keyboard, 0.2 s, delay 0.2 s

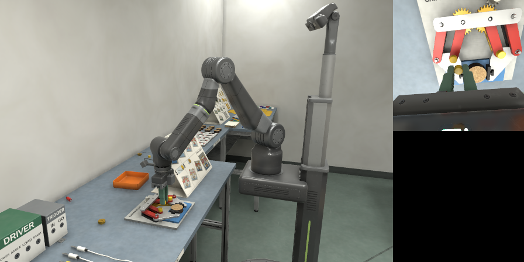R -131 562 1103, 1 100 0, 33 0 94, 16. Base. Camera 644, 0 24 97, 100 0 0

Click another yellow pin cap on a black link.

> a6 f6 s7 x16
